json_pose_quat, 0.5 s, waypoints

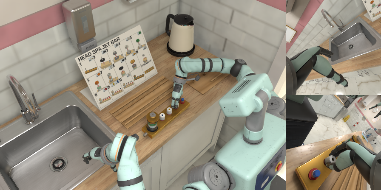R 482 -58 54, -1 -1 -100, -35 94 -1, 19, tips 13 24 104, 20 54 105, 6 57 105. L 356 479 272, 0 1 -100, -91 -42 -1, 81, tips 13 10 103, 18 -89 104, 3 -90 105. Base. Camera -89 690 1118, 50 -46 -73, -68 -73 -1
{"right": {"position": [0.482, -0.058, 0.054], "rotation": [0.004, 0.177, -0.984, 0.006], "gripper": 0.019, "thumb": [0.013, 0.024, 0.104], "index": [0.020, 0.054, 0.105], "middle": [0.006, 0.057, 0.105]}, "left": {"position": [0.356, 0.479, 0.272], "rotation": [0.004, -0.842, 0.539, 0.000], "gripper": 0.081, "thumb": [0.013, 0.010, 0.103], "index": [0.018, -0.089, 0.104], "middle": [0.003, -0.090, 0.105]}, "base": [0.000, 0.000, 0.000]}

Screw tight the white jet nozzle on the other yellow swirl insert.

{"right": {"rotation": [0.004, -0.347, -0.938, 0.005], "gripper": 0.004, "thumb": [0.014, 0.037, 0.100], "index": [0.019, 0.047, 0.103], "middle": [0.005, 0.049, 0.103]}, "left": {"position": [0.356, 0.478, 0.272], "rotation": [0.001, -0.840, 0.542, 0.002]}}
